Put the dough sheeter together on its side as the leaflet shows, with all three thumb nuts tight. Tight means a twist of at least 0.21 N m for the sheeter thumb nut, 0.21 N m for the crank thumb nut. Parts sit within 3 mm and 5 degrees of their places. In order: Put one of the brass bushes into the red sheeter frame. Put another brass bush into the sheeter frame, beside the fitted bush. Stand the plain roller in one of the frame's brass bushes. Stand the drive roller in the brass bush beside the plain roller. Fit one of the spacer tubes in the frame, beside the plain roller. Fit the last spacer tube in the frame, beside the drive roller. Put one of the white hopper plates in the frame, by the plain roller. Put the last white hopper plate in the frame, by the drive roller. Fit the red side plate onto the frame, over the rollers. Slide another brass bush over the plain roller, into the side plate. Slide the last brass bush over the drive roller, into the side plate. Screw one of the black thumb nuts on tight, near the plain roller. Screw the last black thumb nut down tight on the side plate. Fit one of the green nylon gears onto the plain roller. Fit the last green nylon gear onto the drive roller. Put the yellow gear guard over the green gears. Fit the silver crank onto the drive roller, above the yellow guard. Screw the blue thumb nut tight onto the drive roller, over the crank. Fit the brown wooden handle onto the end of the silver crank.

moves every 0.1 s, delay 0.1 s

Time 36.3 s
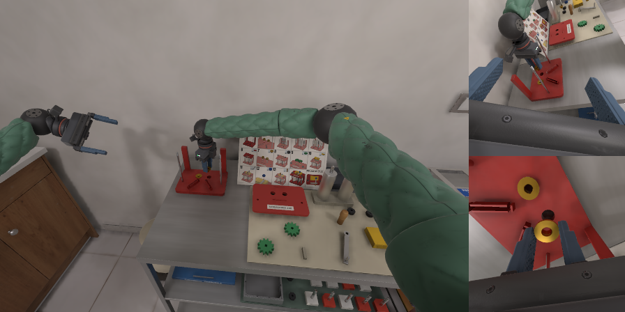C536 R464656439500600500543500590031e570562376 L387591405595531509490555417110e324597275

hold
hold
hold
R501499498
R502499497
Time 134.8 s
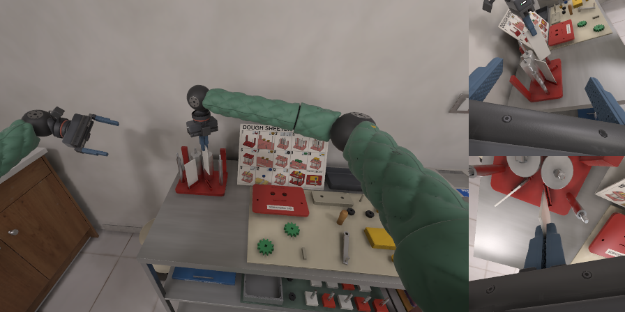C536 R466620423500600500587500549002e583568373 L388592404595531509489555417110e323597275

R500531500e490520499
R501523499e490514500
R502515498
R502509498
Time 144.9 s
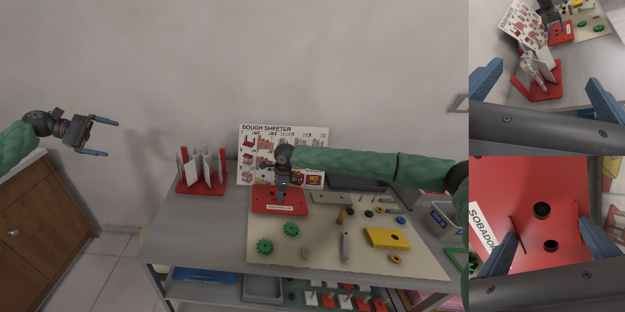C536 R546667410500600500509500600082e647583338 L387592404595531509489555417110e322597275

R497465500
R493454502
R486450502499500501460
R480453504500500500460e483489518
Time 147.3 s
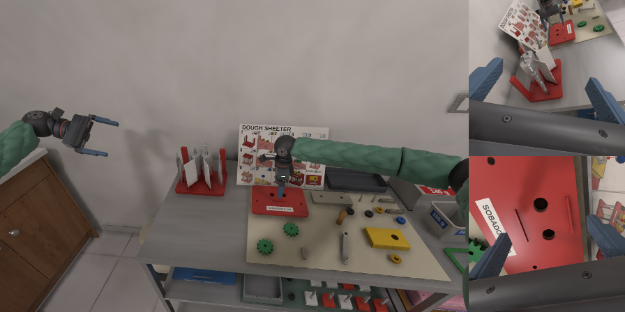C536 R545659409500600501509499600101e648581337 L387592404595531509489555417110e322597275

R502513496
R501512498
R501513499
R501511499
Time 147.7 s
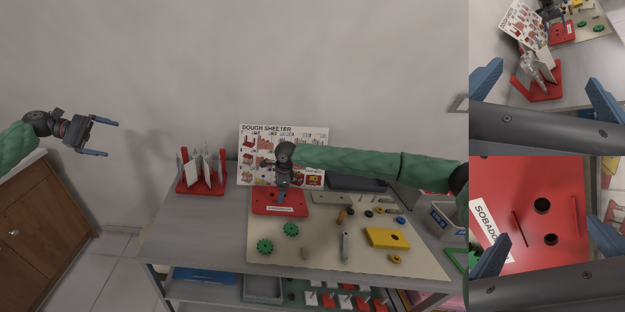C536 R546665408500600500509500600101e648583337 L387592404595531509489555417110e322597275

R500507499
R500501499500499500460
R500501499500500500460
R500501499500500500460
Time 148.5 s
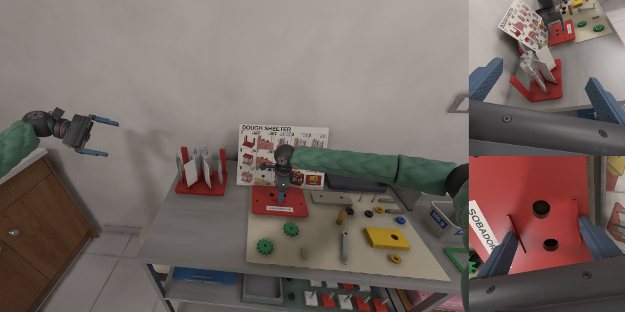C536 R546668408501600500509500600082e648584337 L387592404595531509489555417110e322597276

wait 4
R500500499
R500499499
R500498499
R500496499
R500495499
R500493499
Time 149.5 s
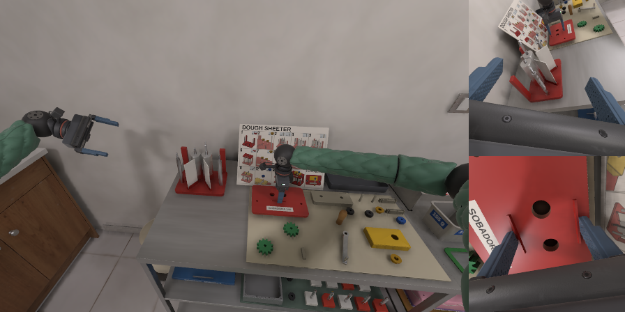C536 R546668408501600500508500600082e648584337 L387592404595531509489555417110e322597275

R500490499
R500488499
R500488498
R500490498
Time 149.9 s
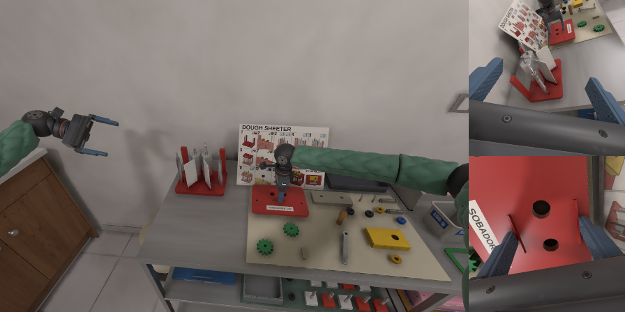C536 R546666408501600501509499600082e648584336 L387592404595531509489555417110e322597275

R500488499
hold
R500493499
hold
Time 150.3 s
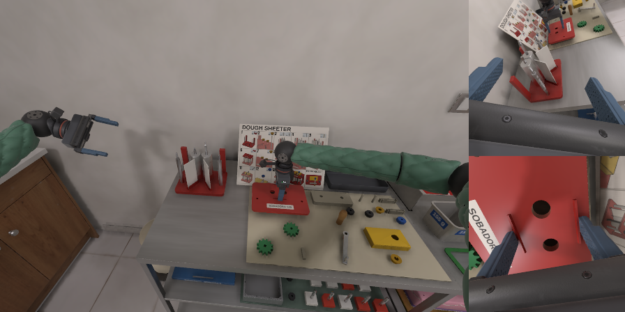C536 R546663408501600501509499600082e648583336 L387592404595531509489555417110e322597275

hold
R500487498
R499477499
R495465501
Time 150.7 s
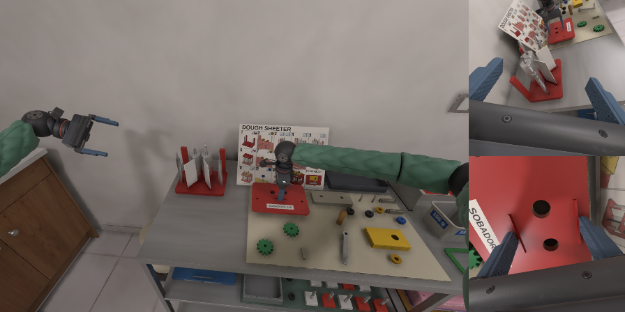C536 R546663408501600501509499600081e649583336 L387592404595531509489555417110e322597275

R490465503500500500460
R500500499500500500460 L500499499
R506517497500500500460
R506513497500500500460
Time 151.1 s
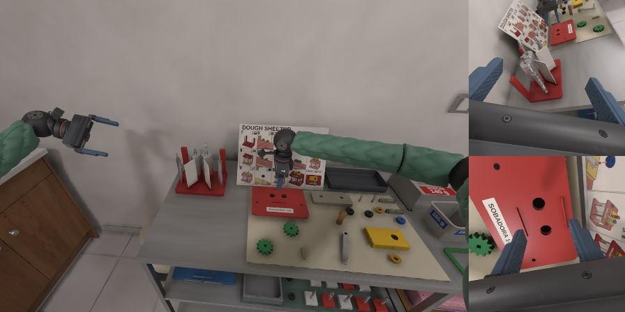C536 R545653409501600501509499600046e648580338 L387592404595531509490555417110e323597275

R501498500500500500469
hold
R500498498 L500498498
R501491498 L503490498500502501500
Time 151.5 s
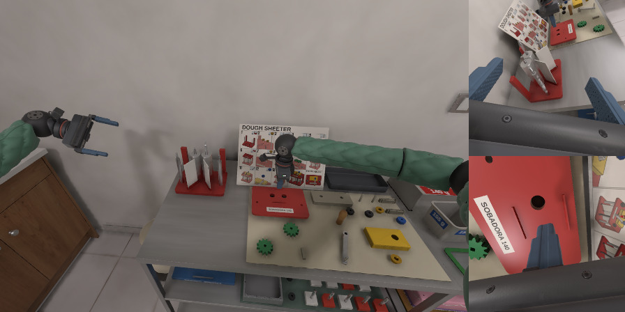C536 R546656408501600500509500600000e648581337 L387592404595531509489555417110e322597275

R503481498500500501540 L508479499500504502460
R513472495500500502540 L522473497500513507460
R527468490501500504540e520484483 L539475494500524513460
R541476485501500506540 L554483491501532517461
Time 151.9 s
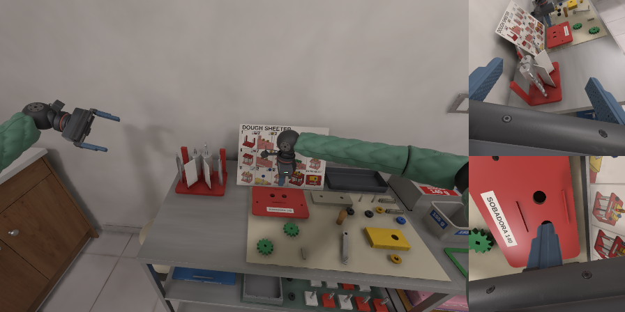C536 R548650408500600500509500600004e652579335 L391586404594535501481554418104e324594280

R551491482500500508540 L559496489503535519500e542479566
R552509481500500508500 L558509490505535518500e544480561
R550522482500500508500 L556517492508536518500e541467556
R537531486500500506500 L553524493511536516500e536453549
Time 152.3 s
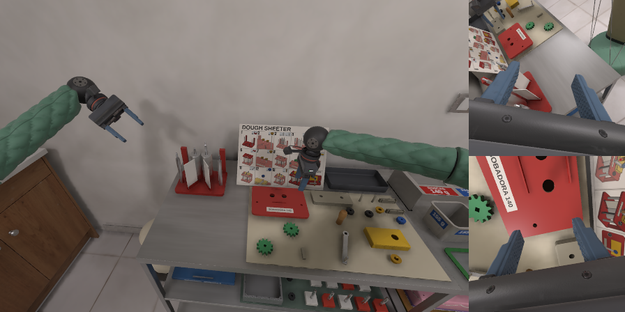C536 R566646401490599501509500600065e666572317 L413584400573557462433546441070e337585304

R525533490500500504500 L551528494513536514500e536445545
R513529493501500502500 L551533497515536512500e539444541
R506521496501500501500e498506502 L551534500517535509500e544450539
R502513498e496506506 L552534501518535507500e548470535
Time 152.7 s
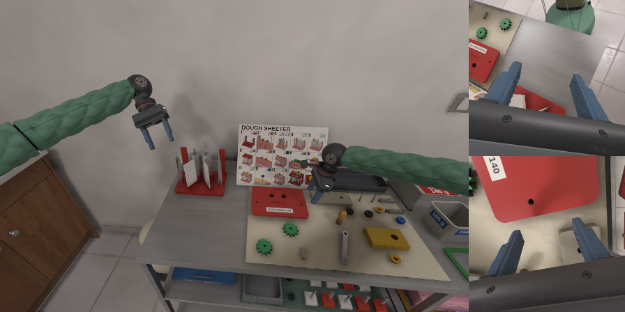C536 R578660397483599501508500600065e672573307 L435597399534577446407535492065e349564321

R500507499e495508507 L552536502519535505500e548493532
R498503499e495507507 L552537503519534501500e544508528
R498500499 L553537503519534498500e541511524
R498499498 L555539502518535496500e538516520
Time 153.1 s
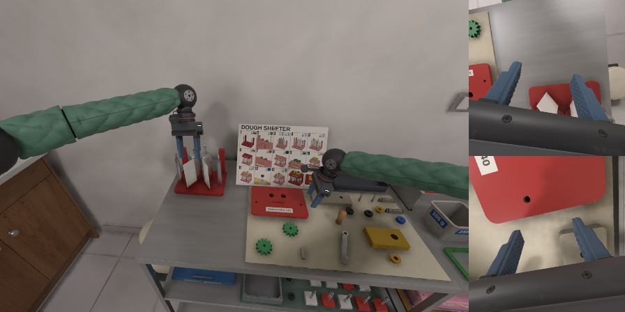C536 R578664397483598502508500600065e671574307 L456612400503591459414524546065e365556333

L555539502518534494500e537525518
L557539502516534491500e534534514
L556540501514533489500e531535511
L556543501513532487500
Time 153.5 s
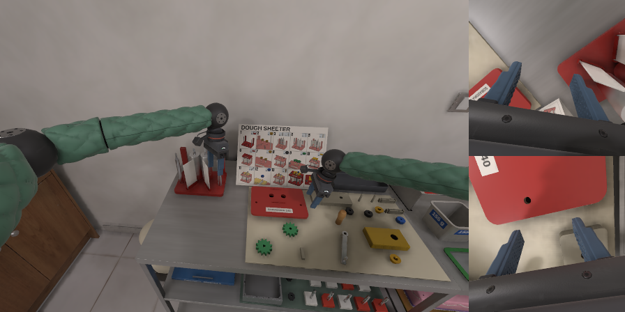C536 R578665397483599502509500600065e671574307 L480629402496598483450513585065e378565339

L554545500511530486500
L548548499508526487500
L539547498506521489500e525538502
L526540498504515492500e520531500
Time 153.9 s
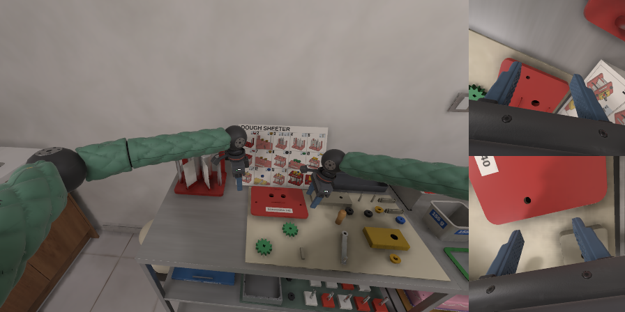C536 R577665397483599502509500600065e671574307 L502648403509600497493504600065e388579341

L517531498502509494500e516526499
L507519498501504496500e511518499
L502512498
L500506499
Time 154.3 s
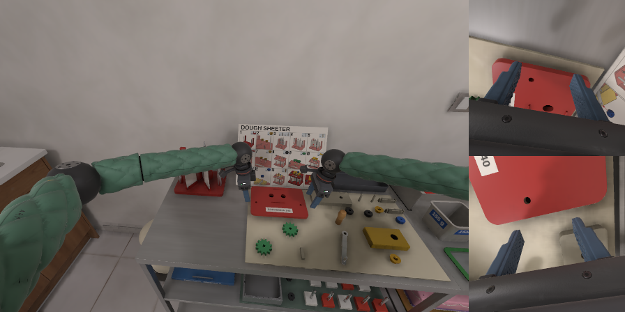C536 R577665397483599502509500600065e671574307 L511662403517599498509500600065e392588341

L499502500
L499500499
hold
hold
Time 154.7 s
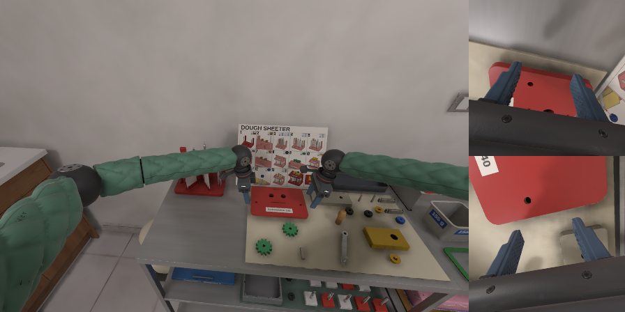C536 R577665397483599502509500600065e671574307 L511664403517598499509500600065e392590340

hold
hold
hold
R499498499
R498498499
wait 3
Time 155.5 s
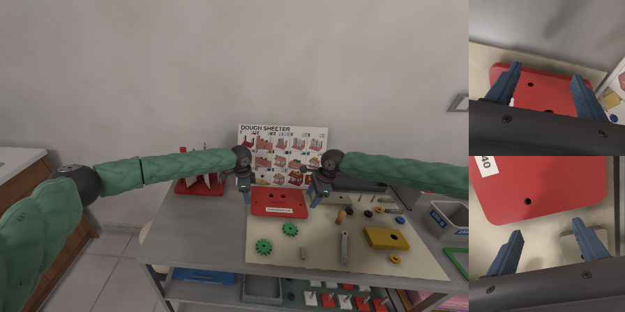C536 R577665397483599502509500600065e671574308 L511664403517598499509500600065e392590340

R499501499 L500500499
R497509500500499500500 L500505499
R496516501 L500510499
R497518500 L499513499499500500500
R499515500 L500513499
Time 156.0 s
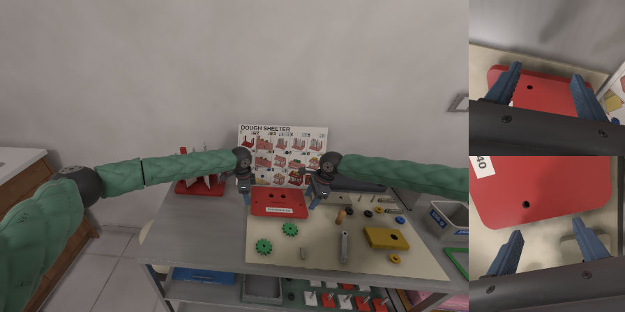C536 R576669397483598501508500600065e670576309 L511667403517598499509500600065e393591340

L500513499
R499501498 L500509498
L499504498
R499498498
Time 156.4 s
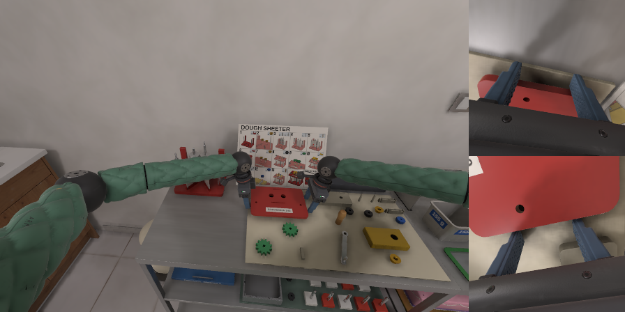C536 R576673397483598501508500600065e669577309 L511672403517598497509501600065e394595339

hold
hold
R499498499
R496498499 L503498499
R493498499 L505498499
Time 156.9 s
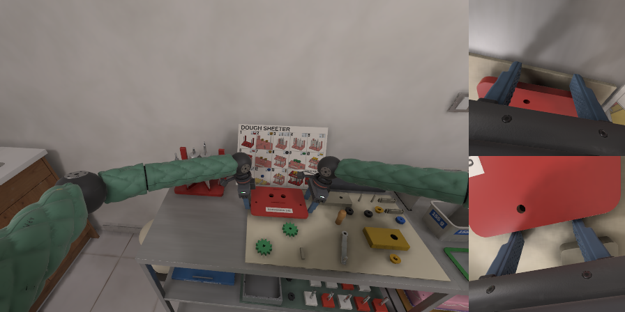C536 R576673397483598501508500600065e669577310 L511673403517598498509501600065e394595339

R492498500 L507499498
R491498500 L507499498
R488498500 L510499498
R487498500 L511499497
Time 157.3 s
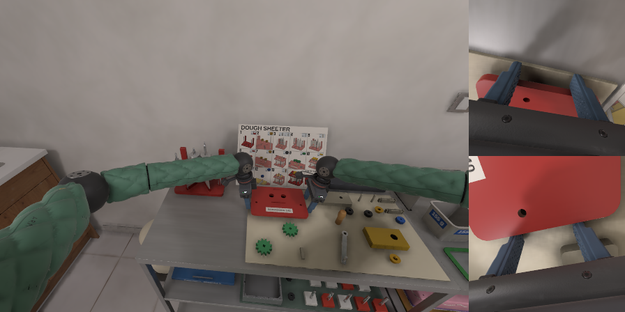C536 R575673398484599501508500600065e668578311 L512673403516599498509501600065e396595340

R486498500 L512499497
L513499497
hold
hold
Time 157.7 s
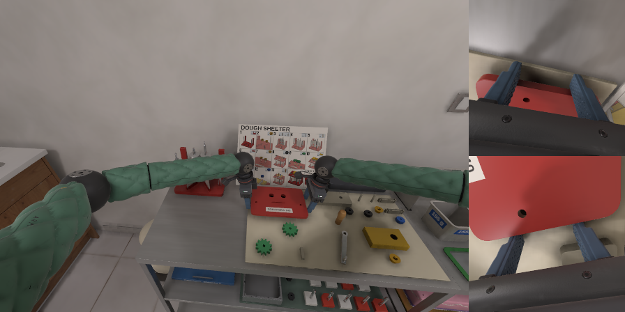C536 R575673398486599501508500600065e668578312 L512673404515599498509501600065e396594341

R486493499 L513493496
R486487499 L513486497
R485475498 L513474497
R485463497 L513463495
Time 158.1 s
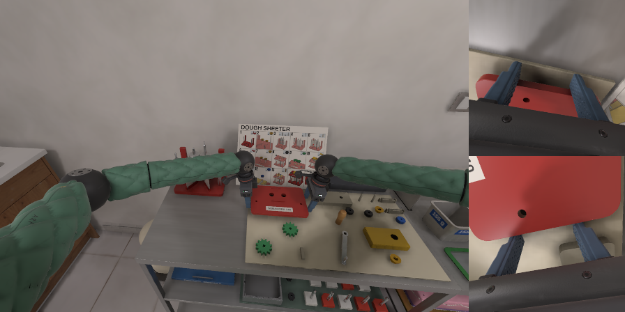C536 R575671397486599501509500600065e668577310 L512671403514599497509501600065e396594340

R485454497 L513454494
R485450497 L513449494e506482507
R485449499 L513446495e506480507
R485448501 L513445496e508482507
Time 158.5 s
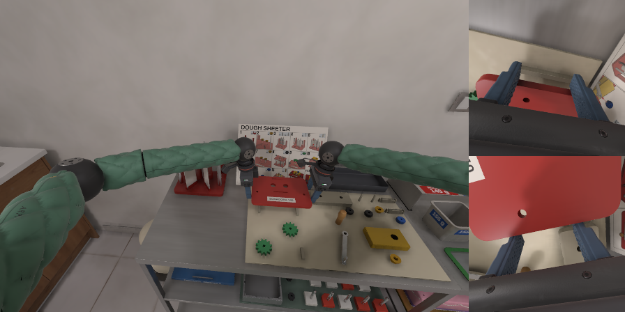C536 R575654397487599501509500600065e670573308 L512654403514599498509501600065e394586342

R485447501 L514447496e508483506
R485448500 L514448496e509483506
R484445499 L513446495e509482506
R482446499 L511446495e508483505
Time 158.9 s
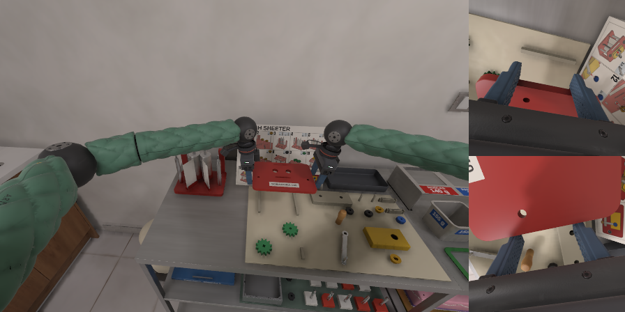C536 R575634397487599501508500600065e672568307 L512634403513599498509501600065e392575343

R477450500 L505451497e504486503
R469455503 L497455501e501486502
R458467508 L487466506
R449477513 L478476509
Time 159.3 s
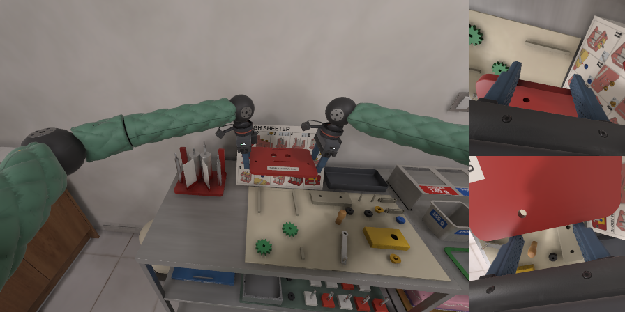C536 R570616399487599501509500600065e670564310 L507616405513599498509501600065e389565344

R443486516e469507544 L472486512
R440491517e466507545 L470491513
R441494515 L470494512
R441494514 L471494511
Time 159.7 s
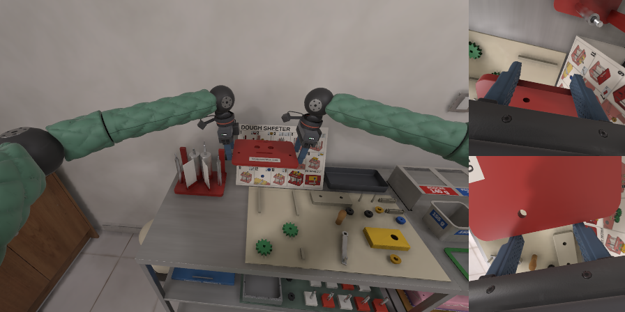C536 R554613405487599501508500600065e661565324 L491612411514599498509501600065e380563339

R441495514 L470494511
R441495515 L470494511500500496500e489504494
R441496516e458508539 L469495512e492504495
R440496517 L468496514e493505496
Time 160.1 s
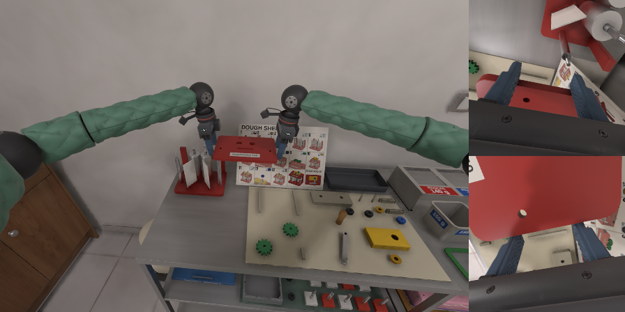C536 R536612412487599501508500600065e649568337 L472611418513599498509501600065e371563335

R442495515 L469499513e494508496
R441496514 L468498513e493507495
R442495513 L468497513e495508496
R442495513 L469496513e497507497
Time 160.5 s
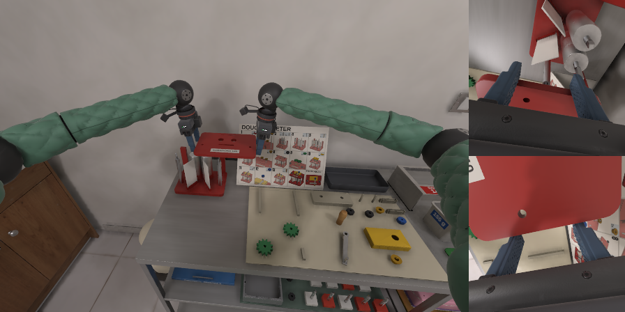C536 R518613419487599501508501600065e634569350 L454612424514599498509501600065e363562330

R442495514 L469495514e499504499
R443495515 L470494514
R444495514 L472495513
R448494512 L476496511500500496500
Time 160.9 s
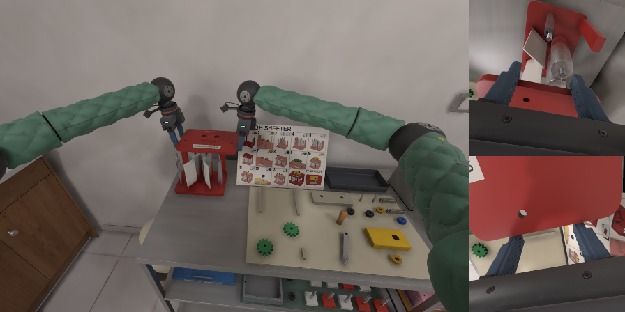C536 R500613426487599501509501600065e618569360 L437612431514599498509501600065e358561326

R457497508 L484499506
R466500505 L494501503
R477505502e477509508 L504505500
R483508499e484508505 L511508498
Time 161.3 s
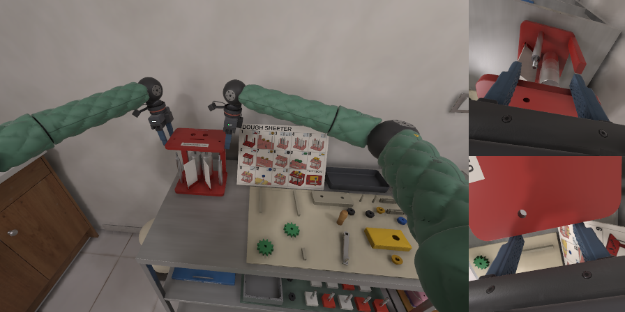C536 R489614429487599501508501600065e607570365 L426613435514599498509501600065e356562324

R487505498 L514505497
hold
hold
R487494498501500504500
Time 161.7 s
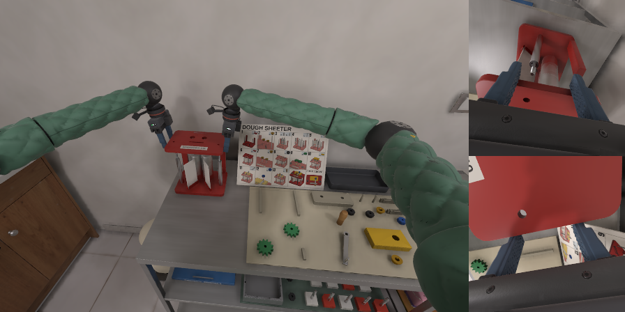C536 R488618430486599501508500600065e606571365 L425616435514599498509501600065e355564323

L515497497
R488498497 L515503497500501496500
R489503497501501503500 L516509497500502495500
R488508497 L516513497
R488510498501500503500 L516514497500501495500
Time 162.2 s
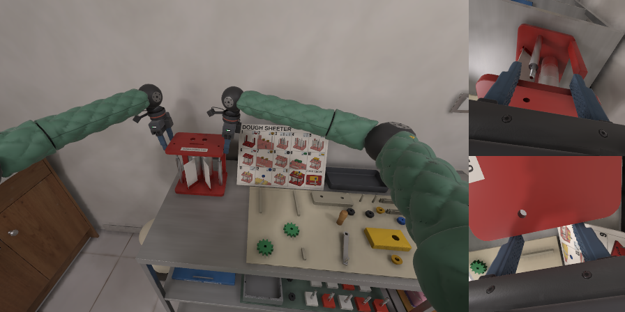C536 R488620429487599501509500600065e606572365 L425620435515599498509501600065e355566323

R488512498 L516514497
R487512497 L515513497
R487509497 L515510496
R487506497 L515507496
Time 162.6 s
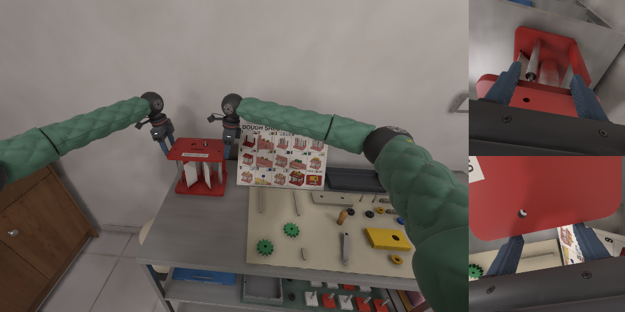C536 R488627429488599501509500600065e605575365 L425627435516599498509501600065e356570323

R488505498 L516506497
R488506498 L516507497
R487507498 L515508497
R487508498 L515509497
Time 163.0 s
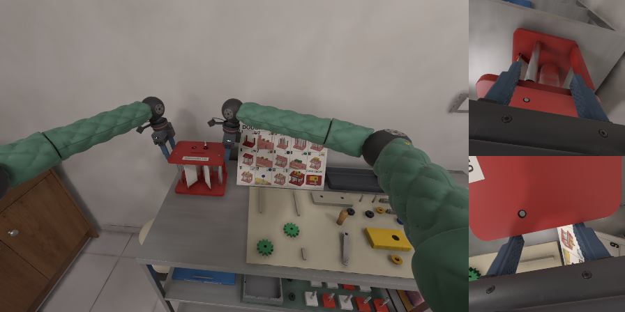C536 R488631429488599501509500600065e605577364 L425631435516599498509501600065e356572323

R487507498 L515508497
R487505498 L516507497
R487501498
L516499497
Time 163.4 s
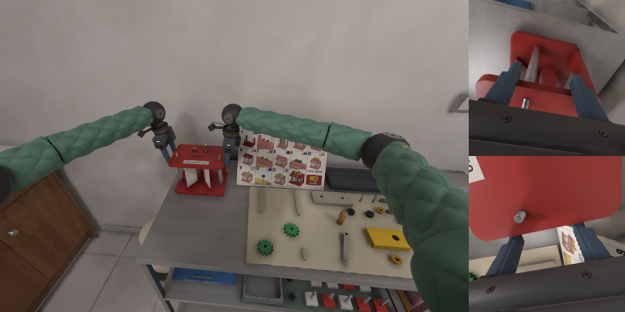C536 R488636429488599501509500600065e605580364 L425636435516599498509501600065e356575323

hold
hold
R490497498 L513499497
R493497498 L509499498
R497497497 L506499498
